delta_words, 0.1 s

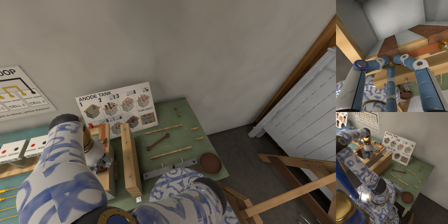R -268 548 213, 0 100 0, 57 0 82, 14, tips 0 -15 145, 14 4 145, -14 5 145. Base. Camera 773, 0 74 67, 100 0 0

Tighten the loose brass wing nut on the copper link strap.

R right 1 away 1 ccw 22 open 3t500499500i501502500m498502500 B500500500
